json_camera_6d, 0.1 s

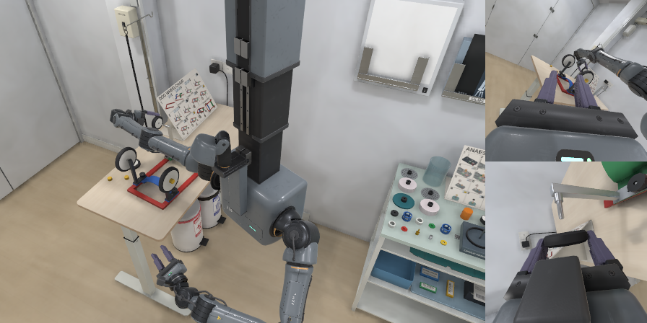R -485 -219 2001, 82 8 56, -26 93 25, 80. L -316 347 1365, -59 -63 51, 74 -67 2, 36. Base. Camera 2228, -1 -75 -66
{"right": {"position": [-0.485, -0.219, 2.001], "rotation": [0.508, 0.346, -0.789, -0.257, 0.935, 0.245], "gripper": 0.080}, "left": {"position": [-0.316, 0.347, 1.365], "rotation": [-0.330, -0.384, -0.862, 0.738, -0.675, 0.018], "gripper": 0.036}, "base": [0.000, 0.000, 0.000]}

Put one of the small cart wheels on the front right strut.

{"right": {"position": [-0.474, -0.216, 1.993], "rotation": [0.509, 0.352, -0.785, -0.258, 0.933, 0.250], "gripper": 0.070}, "left": {"position": [-0.316, 0.347, 1.364], "rotation": [-0.329, -0.384, -0.863, 0.738, -0.674, 0.018], "gripper": 0.036}, "base": [0.000, 0.000, 0.000]}
